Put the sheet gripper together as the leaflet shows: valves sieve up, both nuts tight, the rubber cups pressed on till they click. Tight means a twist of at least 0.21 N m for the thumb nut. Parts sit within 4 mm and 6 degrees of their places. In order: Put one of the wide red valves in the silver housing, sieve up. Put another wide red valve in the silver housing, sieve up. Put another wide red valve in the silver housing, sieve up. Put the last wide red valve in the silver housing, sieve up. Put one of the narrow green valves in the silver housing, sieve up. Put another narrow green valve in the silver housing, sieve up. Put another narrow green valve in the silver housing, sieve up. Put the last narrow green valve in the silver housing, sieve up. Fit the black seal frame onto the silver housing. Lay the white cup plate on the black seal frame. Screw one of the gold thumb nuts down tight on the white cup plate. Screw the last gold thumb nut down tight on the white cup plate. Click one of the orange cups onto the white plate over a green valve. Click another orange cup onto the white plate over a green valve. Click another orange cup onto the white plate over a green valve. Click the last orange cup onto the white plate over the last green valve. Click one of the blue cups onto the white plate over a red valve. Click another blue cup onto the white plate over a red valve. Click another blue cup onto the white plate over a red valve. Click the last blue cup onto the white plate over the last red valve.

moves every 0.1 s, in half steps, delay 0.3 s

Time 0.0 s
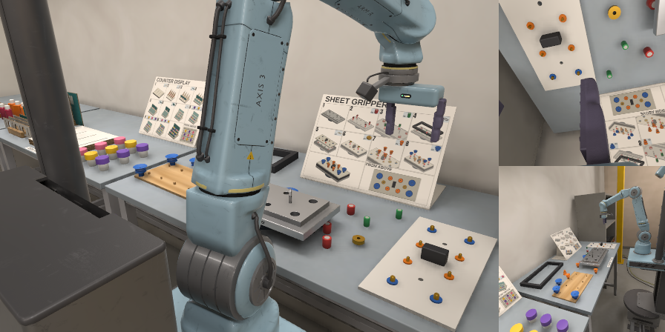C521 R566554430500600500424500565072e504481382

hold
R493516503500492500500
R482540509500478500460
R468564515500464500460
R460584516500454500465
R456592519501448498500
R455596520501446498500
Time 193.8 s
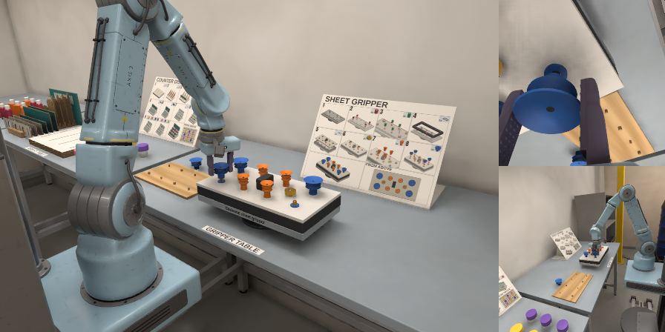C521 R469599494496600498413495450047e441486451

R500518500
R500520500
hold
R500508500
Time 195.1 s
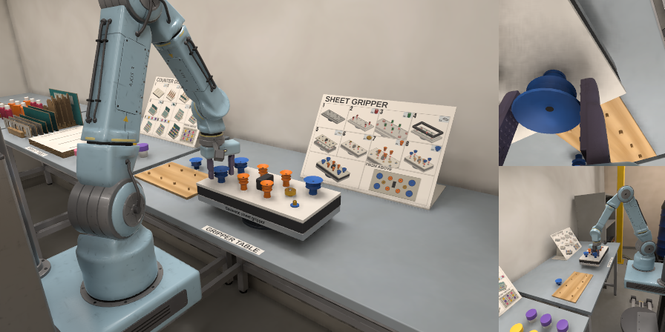C521 R469601494496600498413495450056e441487453

R495454504500506500500
R484456538500520500500e476494493
R472472573501532498500
R465494595501532498500
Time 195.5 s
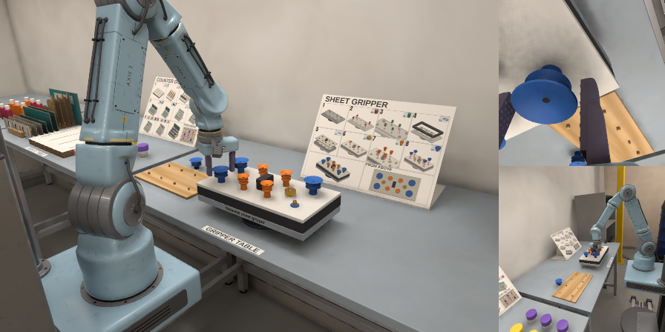C521 R468597493496600498413495451058e440485450

R464510599500526500500
R463522601500522500500
R463526598500520500500
R464526596501520498500
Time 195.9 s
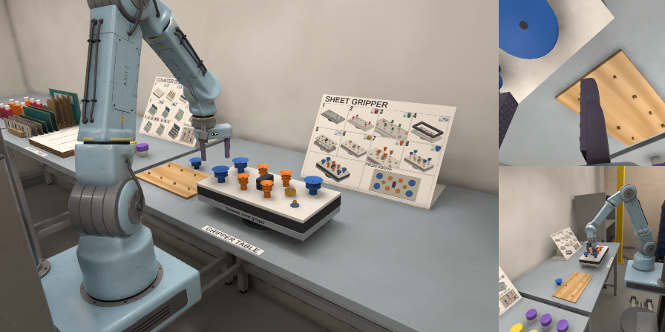C521 R462593509497600499405497470058e436486454

R464528599501524498500
R463528598501526498500e468552572
R464528596501526498500
R464528596501526498500
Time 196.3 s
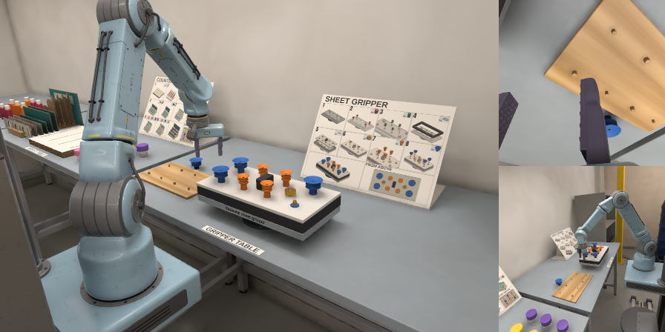C521 R454598531497600499401497486058e432494470

R465528597500524500500
R467528596500522500500
R465530597501520498500
R465532595501518498500
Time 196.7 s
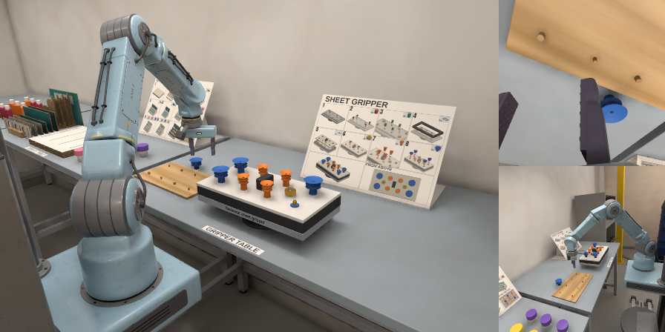C521 R447604552499600500400499506058e426507486

R465532590500520500500
R472532573500524500500
R482530551501524498500
R492518526503516499500
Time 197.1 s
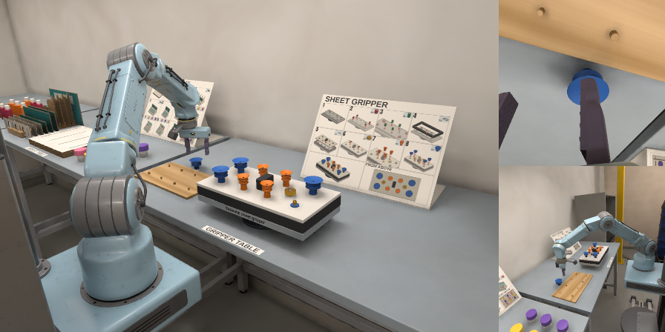C521 R439611573500600499402500521058e422523500

hold
R500500500
hold
R500504500
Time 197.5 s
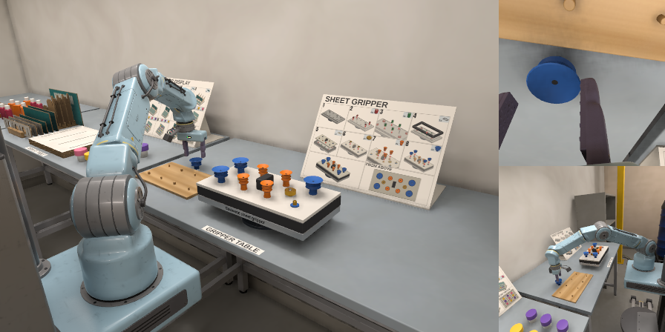C521 R436616583500600500406500534058e420537507

R502518504
R503534509
R503544507
R503540502500500500496
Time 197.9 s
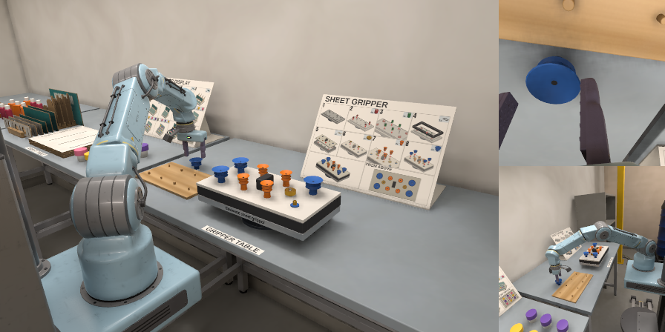C521 R436616583500600500406500534058e420537507

R504524498
R506508499500500500476
R507500497
R507500497
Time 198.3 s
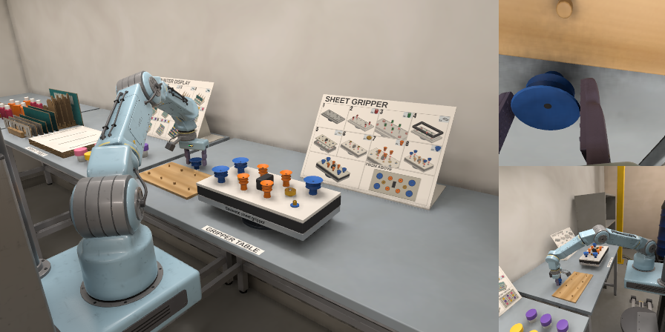C521 R437625584500600500406500535054e421543510

R507500497
R507500497
R506500499
hold
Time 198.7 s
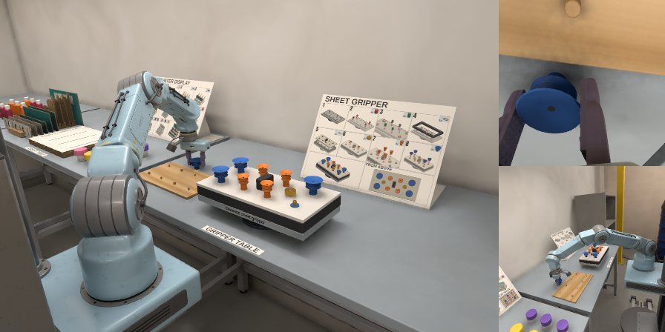C521 R438625583500600500406500534043e422543510

hold
hold
R500472500500500500495
R500442500e495472487
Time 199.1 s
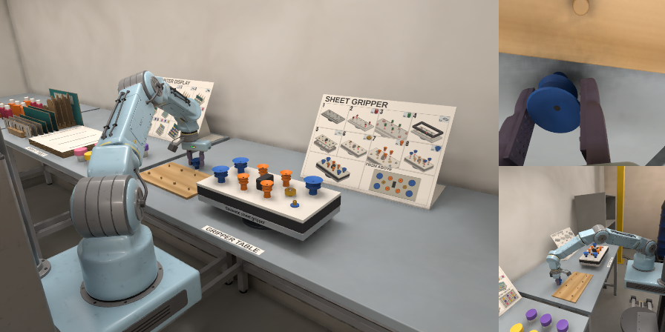C521 R439625583500600500406500534036e422542510

R502414497e493460481
R504404491
R515402474
R529412454
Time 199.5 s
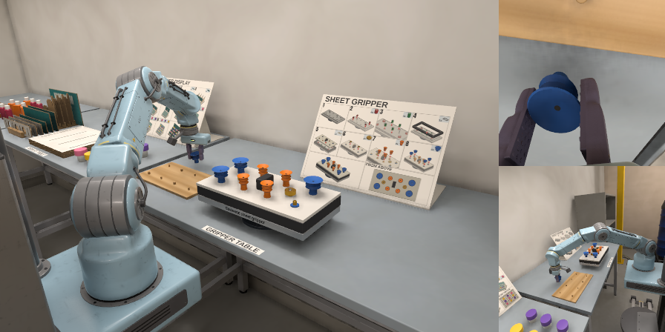C521 R439617583500600500406500535036e422539508

R543430437
R550446425
R554464416
R558476411
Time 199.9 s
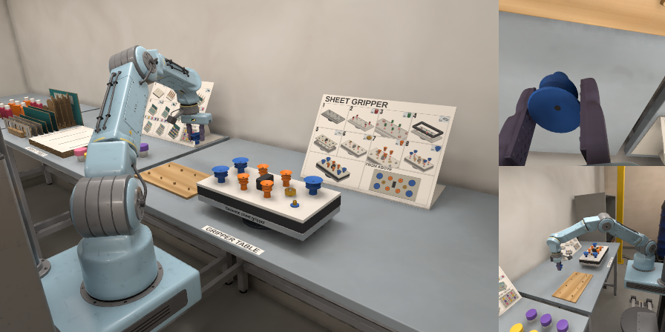C521 R443597576500600500406500535035e423526501

R558486411
R558492411e516452448
R559494409
R559494409
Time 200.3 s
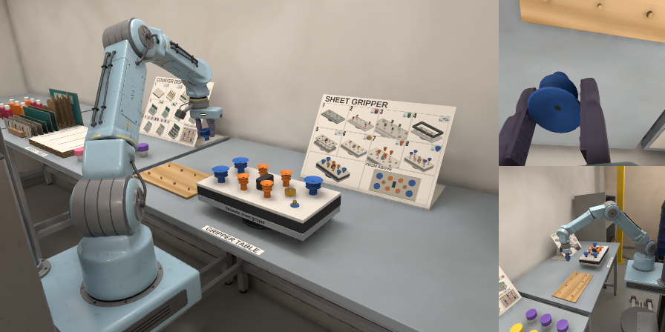C521 R455590557500600500406499534035e426509488

R559494409
R558494411
R558494411
R559494409
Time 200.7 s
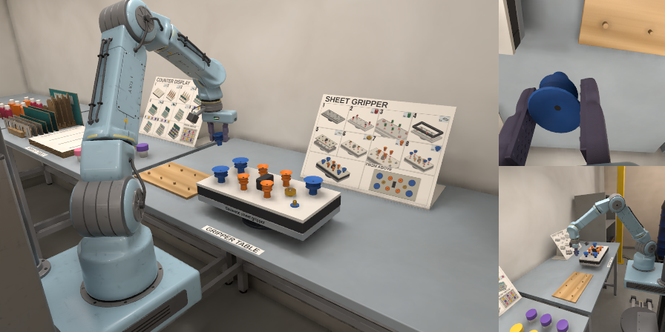C521 R468588537500600500406499535035e431499477

R558494411
R559494409
R561494411e517482461
R561496411
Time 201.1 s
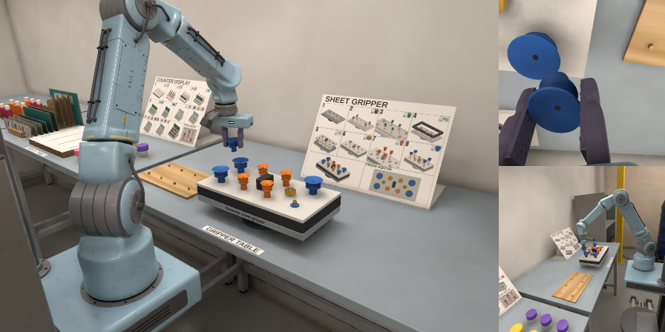C521 R478587520499600500406499534035e437492465

R559496409
R559494409
R559494409
R559496409498500499500
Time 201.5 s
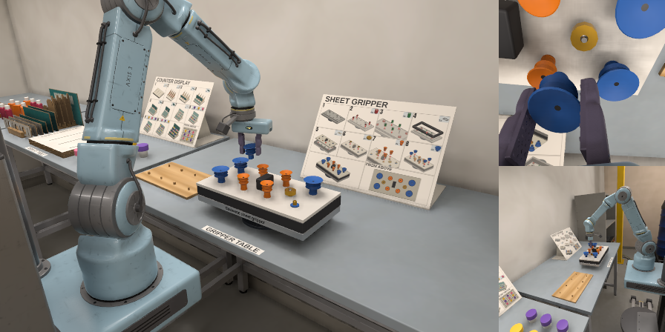C521 R493586498499600500406499534035e441488456

R559500409
R559508409
R556526414
R548544426
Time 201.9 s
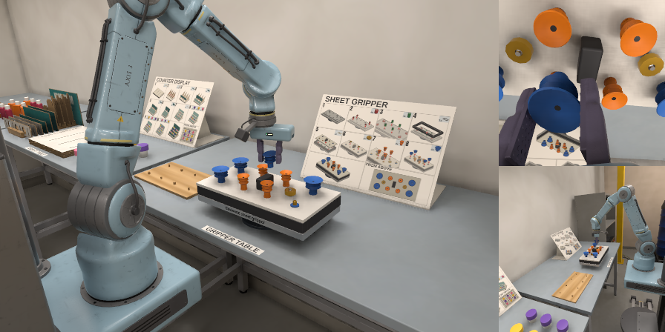C521 R505585478500600500406500534035e446486448

R533554452
R516552477
R504532493
R501510498
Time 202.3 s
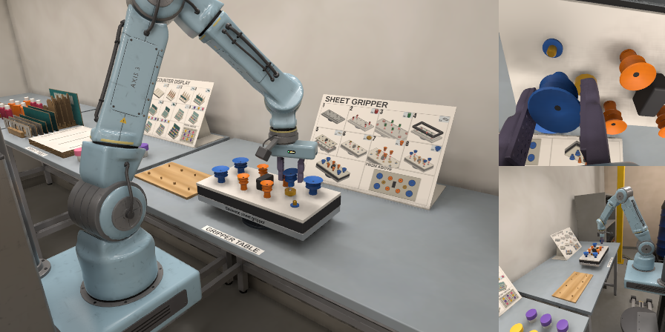C521 R516592460499600500406499534035e455487446

hold
R499500502500500500490
R499500502500500500490
R500500500500500500490
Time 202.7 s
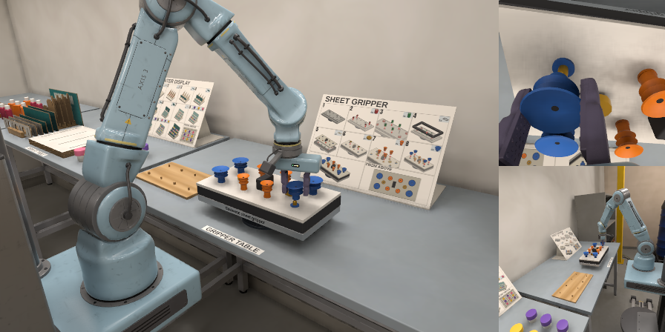C521 R517598459500600500406500534040e460490448

hold
hold
hold
hold
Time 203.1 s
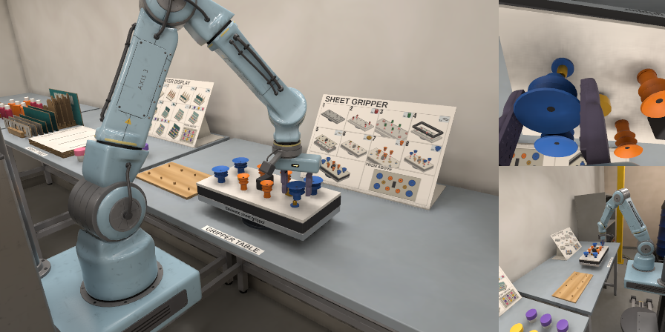C521 R517598459500600500406500534046e460490448

R494500501502500504500
R489500502504500508500
hold
R497504501501500503500
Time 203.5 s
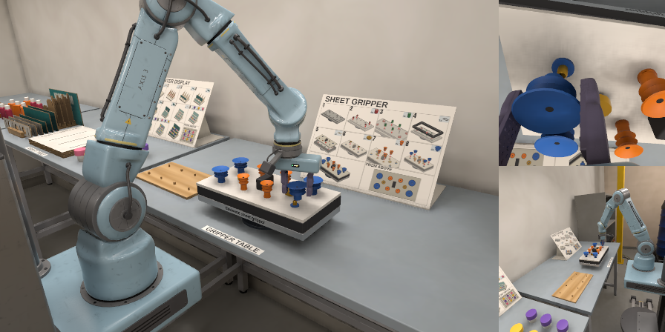C521 R517598459499600500406499534048e460490448

R500510500e505506511
R500516500e508508513
R500520500e509508511
R501522498
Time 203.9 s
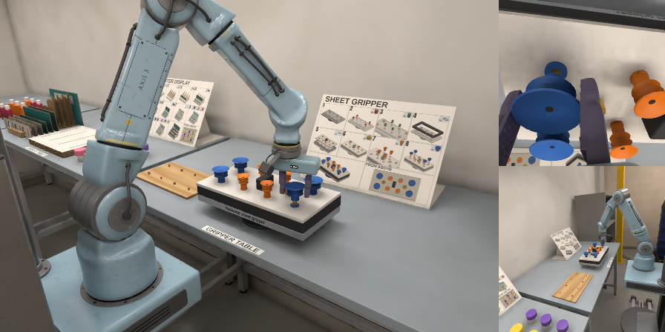C521 R516598459496600502406495534048e461490447

R500520500
R501518498
R501520498
hold
